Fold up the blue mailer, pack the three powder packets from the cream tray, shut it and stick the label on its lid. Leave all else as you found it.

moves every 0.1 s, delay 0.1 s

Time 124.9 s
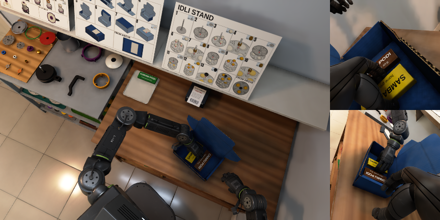C568 R572792275500600500451500587035t513516605i518563605m504563605r489563602l477565591e577744182 L538826318500600501422499563044t513489605i518432605m504432605r489433602l476435592e452757344

Li500496500m500494500l501493500
L499499499t500504500m500494500r500496500l501494500
Lt500501500m500498500
Ll500498500
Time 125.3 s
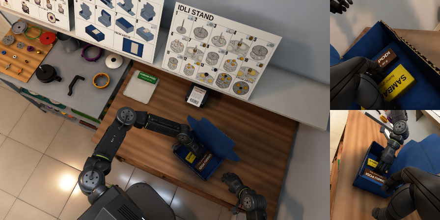C568 R573792275500600500451500587035t513516605i518563605m504563605r489563602l477565591e577744182 L538826318500600501422499563054t513494605i518428605m504426605r489428602l477427592e452757344

Lm500501500
hold
Lm500501500
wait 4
L498500501
hold
hold
hold
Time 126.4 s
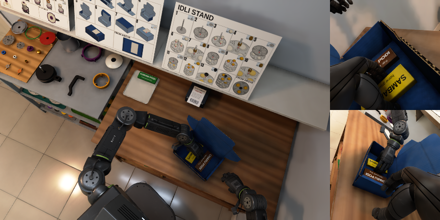C568 R573792275500600500451500587035t513516605i518563605m504563605r489563602l477565591e577744182 L537826318500600501422499563053t513494605i518428605m504427605r489428602l477426592e452757344

hold
L499487499
L499473499
L496456498
L491447499500499500500e490472509
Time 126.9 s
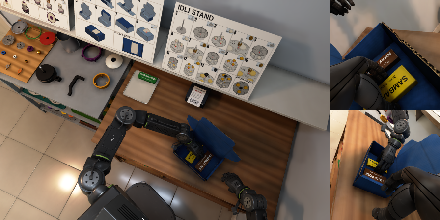C568 R573792275500600500451500587035t513516605i518563605m504563605r489563602l477565591e577744182 L538822318500600501422499563053t513494605i518428605m504427605r489428602l477426592e451754345

L481449505500497500500e478471511
L469457513500494500500e466473512
L456470524499491500500e452481511
L447481532499488500500e441485509
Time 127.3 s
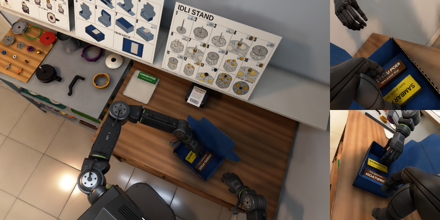C568 R573792275499600500451500587035t513516605i518563605m504563605r489563602l477565591e577744182 L532806320500600502420499559053t513494605i518428605m504427605r489428602l477426592e441745349

L446488537499486501500e438491505
L448493539500484501500e441493501
L455494541500482500500
L461497543500480500500
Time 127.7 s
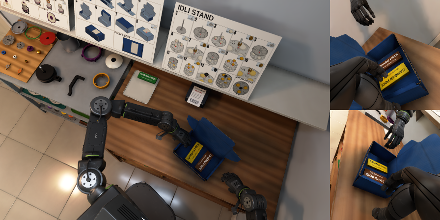C568 R572792275500600500451500587035t513516605i518563605m504563605r489563602l477565591e577744182 L515802332500600501411500546053t513494605i518428605m504427605r489428602l477426592e421742350

L469500545500478500500
L474503547500477500500
L477505548500476500500
L478505549500476500500
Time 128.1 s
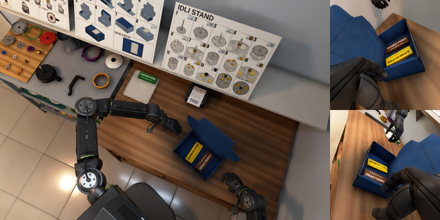C568 R572792275500600500451500587035t513516605i518563605m504563605r489563602l477565591e577744182 L505802346500600501403500523053t513494605i518428605m504427605r489428602l477426592e409742348

L478505548501476499500e481497495
L478504547501476499500
L478504546501475499500
L478504546501475500500
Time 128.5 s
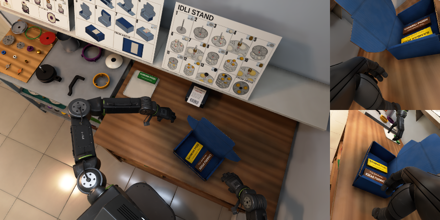C568 R572792275500600500451500587035t513516605i518563605m504563605r489563602l477565591e577744182 L498804362501600501400501496053t513494605i518428605m504427605r489428602l477426592e403741346

L479505546501475500500
L479506546501476500500
L478506545501476499500
L477505544501476499500
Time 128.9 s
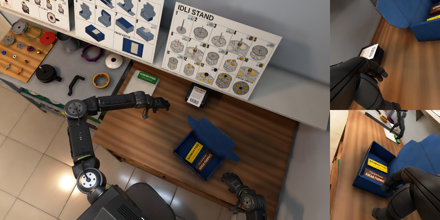C568 R572792275500600500451500587035t513516605i518563605m504563605r489563602l477565591e577744182 L491806377501600502405501469053t513494605i518428605m504427605r489428602l477426592e401742345

L477504545501476499500
L477503546501475499500
L477503547501475499500e505499502
L477503547501475500500
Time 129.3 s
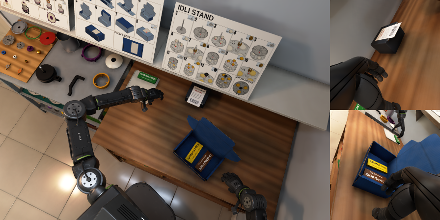C568 R572792275500600500451500587035t513516605i518563605m504563605r489563602l477565591e577744182 L484807392501600502417502444053t513494605i518428605m504427605r489428602l477426592e400743345

L478503546501476500500
L479505546501476500500
L479505546502476499500
L478505546502475499500
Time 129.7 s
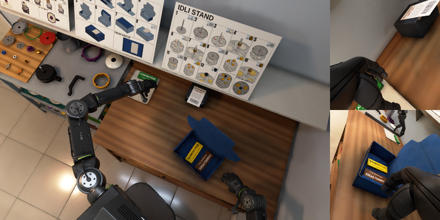C568 R572792275500600500451500587035t513516605i518563605m504563605r489563602l477565591e577744182 L477809408501600502435503424053t513494605i518428605m504427605r489428602l477426592e404743346

L478505545501475500500
L479505543501476500500
L486504530501483500500
L493501516
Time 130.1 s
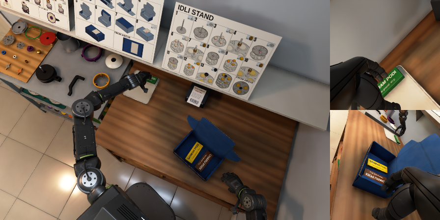C568 R572792275500600500451500587035t513516605i518563605m504563605r489563602l477565591e577744182 L470811423501600503458503409053t513494605i518428605m504427605r489428602l477426592e410745348

hold
hold
hold
hold
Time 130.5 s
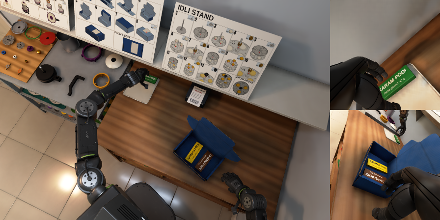C568 R572792275500600500451500587035t513516605i518563605m504563605r489563602l477565591e577744182 L468811425501600504463504407053t513494605i518428605m504427605r489428602l477426592e411746348

hold
hold
hold
L501499498
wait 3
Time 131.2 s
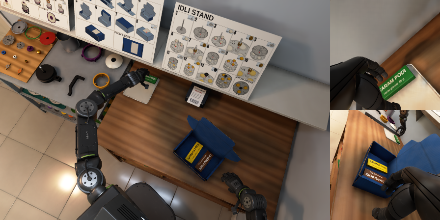C568 R572792275500600500451500587035t513516605i518563605m504563605r489563602l477565591e577744182 L469811425501600504463504407053t513494605i518428605m504427605r489428602l477426592e411746348

L499499499
hold
L502505506t500504500i500496500m500497500r500496500l500496499
L507516518500501500500
L511525526m500497500
L512529527500502500500
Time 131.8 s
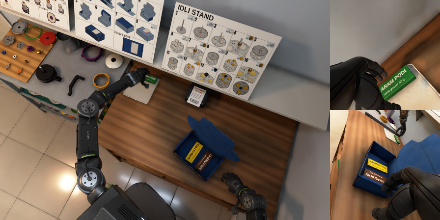C568 R572792275500600500451500587035t513516605i518563605m504563605r489563602l477565591e577744182 L470814429501600504462504407059t513497605i518424605m504425605r489424602l477423591e418749349

L509529520501501500500
L505527510
L501521503
L500513499
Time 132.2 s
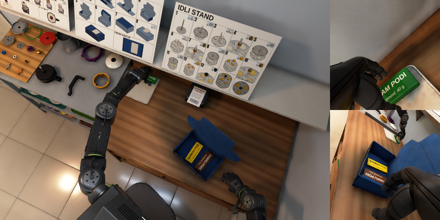C568 R572792275500600500451500587035t513516605i518563605m504563605r489563602l477565591e577744182 L473823435501600503461504408060t513497605i518424605m504424605r489424602l477422591e433758348

hold
hold
Lt500495500i500505500m500505500r500505500l500505501
Lt500489500i500511500m500511500r500511500l500511501
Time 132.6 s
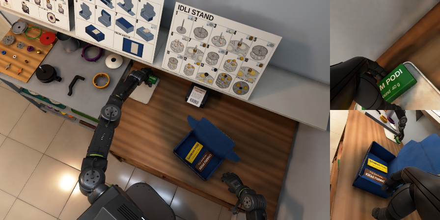C568 R572792275500600500451500587035t513516605i518563605m504563605r489563602l477565591e577744182 L473826435501600504461504408060t513497605i518424605m504424605r489424602l477423591e435759347

Lt500488500i500512500m500512500r500512500l500512501
Lt500489500i500511500m500498500r500511500l500509500
Lt500499500i499499500m500498500r500502500l500501500
Lt500494499i499500499m500500499r500501500
